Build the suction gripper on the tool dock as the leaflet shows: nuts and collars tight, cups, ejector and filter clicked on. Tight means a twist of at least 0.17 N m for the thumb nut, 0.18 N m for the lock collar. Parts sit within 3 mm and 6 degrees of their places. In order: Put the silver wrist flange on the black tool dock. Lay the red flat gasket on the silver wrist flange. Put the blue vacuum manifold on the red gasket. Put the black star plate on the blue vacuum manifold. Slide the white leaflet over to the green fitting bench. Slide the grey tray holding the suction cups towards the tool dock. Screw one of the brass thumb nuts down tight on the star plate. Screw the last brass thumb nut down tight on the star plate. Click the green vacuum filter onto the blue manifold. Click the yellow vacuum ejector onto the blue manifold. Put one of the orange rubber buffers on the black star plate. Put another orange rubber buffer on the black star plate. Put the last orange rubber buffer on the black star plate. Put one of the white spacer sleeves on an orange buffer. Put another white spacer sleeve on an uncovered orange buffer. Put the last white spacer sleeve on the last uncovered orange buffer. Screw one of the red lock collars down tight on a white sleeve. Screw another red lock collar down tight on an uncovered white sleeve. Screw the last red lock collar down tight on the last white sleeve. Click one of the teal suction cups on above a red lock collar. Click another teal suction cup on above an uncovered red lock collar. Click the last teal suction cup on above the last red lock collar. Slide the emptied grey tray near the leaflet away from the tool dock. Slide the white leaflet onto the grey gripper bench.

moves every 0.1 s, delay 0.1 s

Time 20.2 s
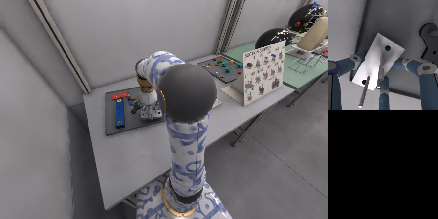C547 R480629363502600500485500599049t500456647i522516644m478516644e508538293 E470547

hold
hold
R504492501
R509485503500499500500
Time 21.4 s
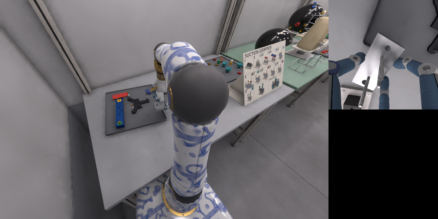C547 R500616370501600500474500596049t500456647i522516644m478515644e512537291 E470547

R529496509499495499500
R528496510499495499500
R529497511500496499500
R529497511500496499500
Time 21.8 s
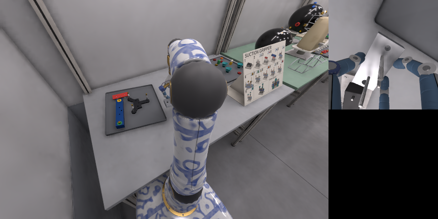C547 R513614375501600499467501594049t500456647i522516644m478515644e513538295 E470547

R529497511500496499500
R530498512500496499500
R530498512500496500500
R531498511500496500500t500530490m501481496
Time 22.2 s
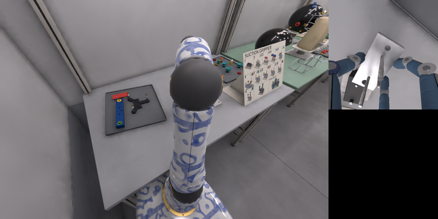C547 R528614380502600499460501592049t500456647i522516644m478515644e514540302 E470547

R530499510500496499500
R529500509500496499500
R529500510500496499500
R530500511500495499500
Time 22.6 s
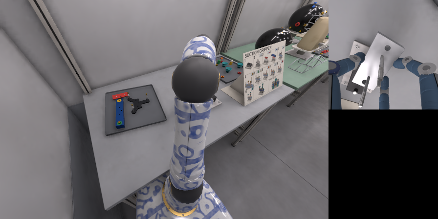C547 R540614384502600499455502589049t500456647i522516644m478515644e515541307 E470547

R530500511500495499500
R529501510500496499500
R528503510500497499500
R527504511500497499500
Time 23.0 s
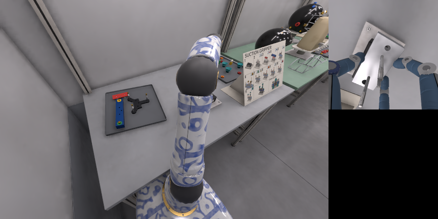C547 R553614389503600499449503586049t500456647i522516644m478515644e518545315 E470547

R519506508
R508508504
R502505501
hold
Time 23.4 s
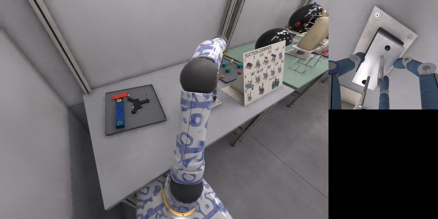C547 R559618392503600499447503585049t500456647i522516644m478515644e521548321 E470547

hold
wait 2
R499500501
R499501501501501500500
hold
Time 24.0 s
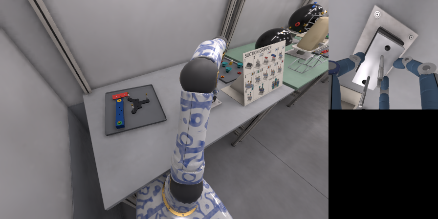C547 R559618392504600499448503585049t500456647i522516644m478515644e521548321 E470547

R499500500
hold
hold
hold
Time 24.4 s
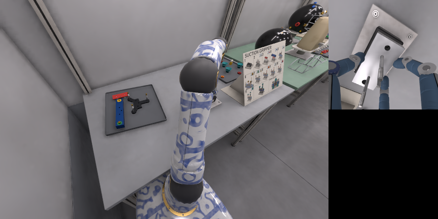C547 R559619392504600500448502586049t500456647i522515644m478515644e521548321 E470547

R500500500
R500501499
R500502499
R500501500
R500501500
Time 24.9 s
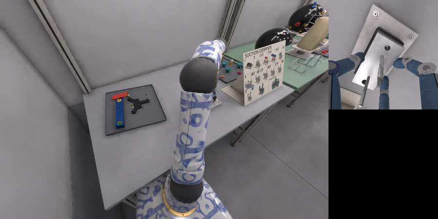C547 R559619392503600500448502586049t500456647i522515644m478515644e521548320 E470547

R500502500
R500502500
R500502500
R500502500
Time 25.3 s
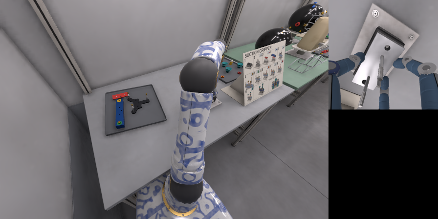C547 R559621392503600500448502586049t500456647i522515644m478515644e521548321 E470547

hold
R499501500
hold
hold
